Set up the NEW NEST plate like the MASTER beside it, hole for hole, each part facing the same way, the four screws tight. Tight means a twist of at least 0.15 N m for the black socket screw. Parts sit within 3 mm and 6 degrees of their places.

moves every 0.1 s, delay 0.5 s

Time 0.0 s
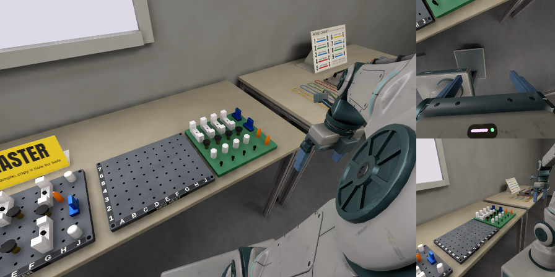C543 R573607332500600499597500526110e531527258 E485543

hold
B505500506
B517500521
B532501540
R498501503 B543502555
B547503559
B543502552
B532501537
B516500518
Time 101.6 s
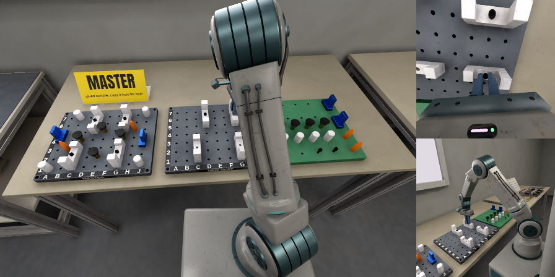C555 R526653387500600500477500597010e513542318 E499554

R500501500499553501500e480510501
R500501501500553501500
R500501501500553500500
R500501501500553500500e479513501
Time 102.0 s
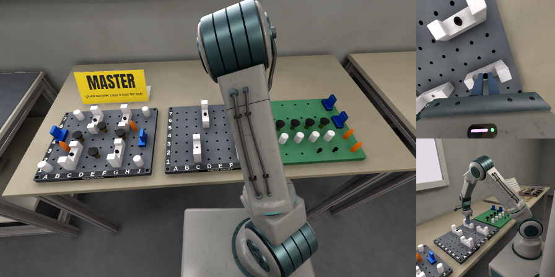C555 R526653387500600500535500594010e508543317 E499554

R500501501500553500500
R500501501500553500500
R500501501500554501500e480515502
R500501501500554500500
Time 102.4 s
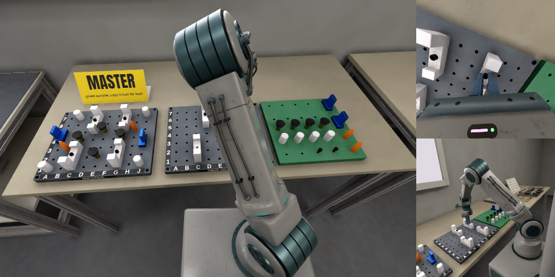C555 R527653387500600500591500542010e500547318 E499554

R500501500499553500500
R500501500500553500500e483518502
R500501500500553500500
R500501500500553500500e483519503
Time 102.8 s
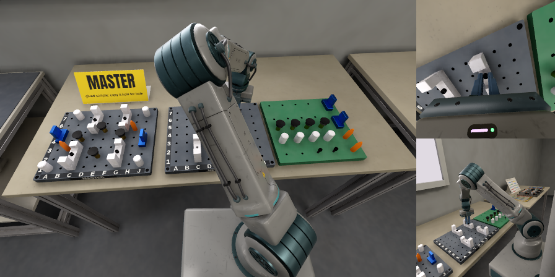C555 R526653387500600500594500467010e492552318 E499554

R501501500500553500500
R501501500500553500500e485520503
R501501500500553500500
R500501500499553500500
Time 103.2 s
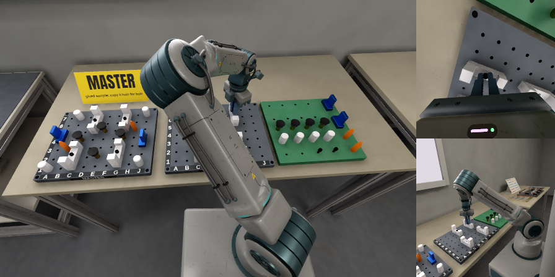C555 R526653387500600500535500406010e482560319 E499554

R500501500499553500500e488519504
R500501500500553500500
R500501500500553500500e489520503
R500501500500552500500
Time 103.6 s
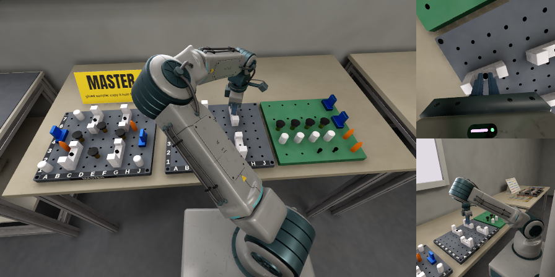C555 R526653387500600500459500409010e476568319 E499554

R500501500500544500500
R500501500500534500500e495512502
R500501500500519500500
R500501500500507500500
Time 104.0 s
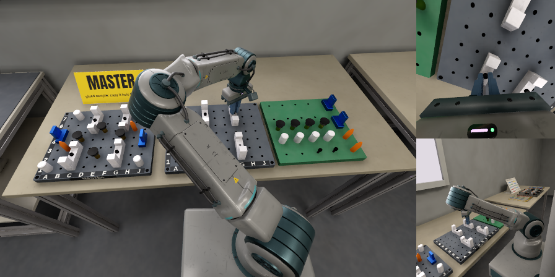C555 R526653387500600500411500454010e473574320 E499554

hold
hold
R500501500500496500514
R500501500500491500509
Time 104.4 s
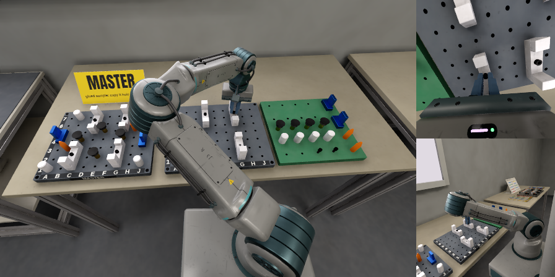C555 R526653387500600500402500517010e469580321 E499554

R500501500500479500500
R501500500500467500500e505490499
R501500500500456500500
R500500500500450500500e508485498
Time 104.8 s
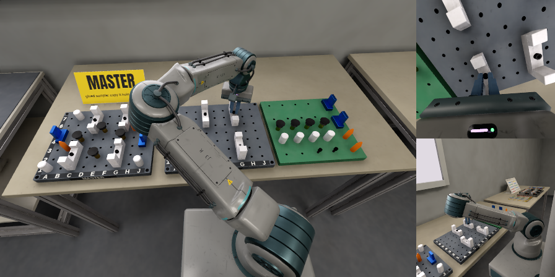C555 R526653387500600500403500523016e469580321 E499554

R500499500500448500500
R500500500500447500500e509484498
R500500500500447500500
R500500500501448500500
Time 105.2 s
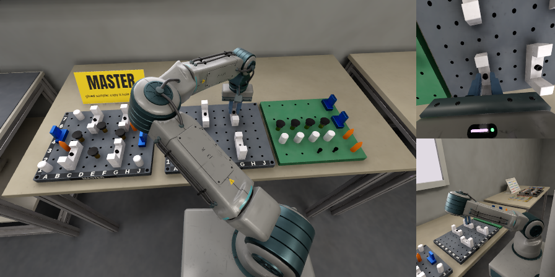C555 R526654387500600500400500495019e470578321 E499554

R500499500501448500500e512483497
R500499499500447500500
R500500500500447500500
R501500500500448500500e515484498
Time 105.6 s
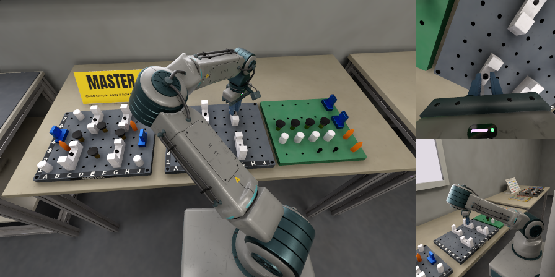C555 R526654387500600500431500428019e474571320 E499554

R501500500500448500500
R499500500500447500500
R500499500501447500500e516484498
R500499500501448500500
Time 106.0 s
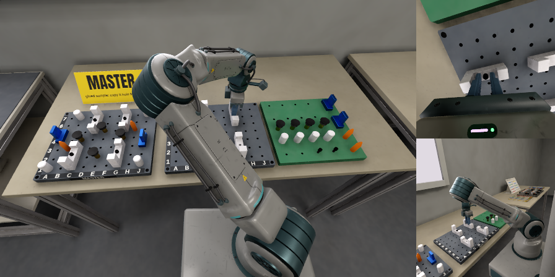C555 R526654387500600500501500400019e480563319 E499554

R500500500500448500500
R501500500500447500500e519488499
R500500500501447500500
R499500500501448499500
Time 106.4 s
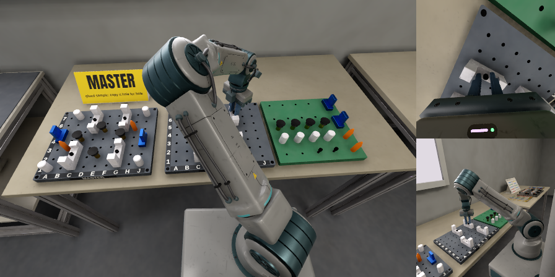C555 R526654387500600499571500429019e487556319 E499554

R500499500500448499500
R501499500500448500500e517491500
R500500500500448500500
R500500500501447500500
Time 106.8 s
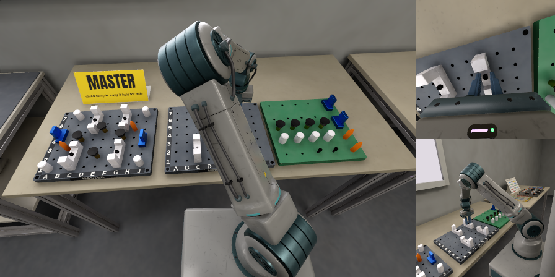C555 R526654387500600500600500499019e495550318 E499554

R500500500501447500500
R501499500500449500500e516494500
R500500500500456499500
R500500500500467500481
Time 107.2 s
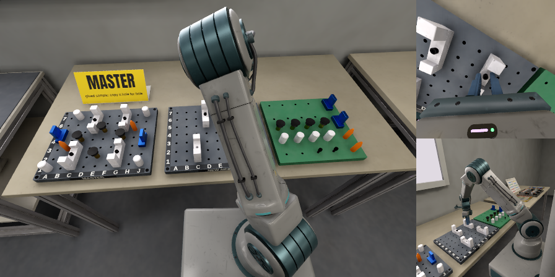C555 R526654387500600500565500576019e504545318 E499554

hold
R500500500500502500500
R500500500500520500500
R500500500500534500500e487504500
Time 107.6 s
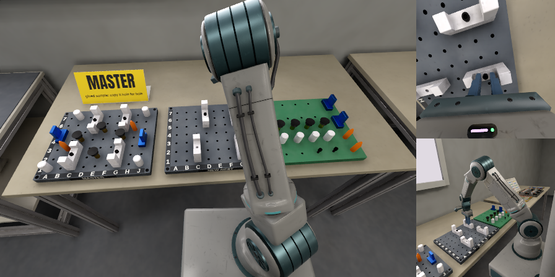C555 R526654387500600500503500600019e510543318 E499554

R500500500500544500500
R500500500500549500500
R500500500500552500500e480508500
R500500500499553500500
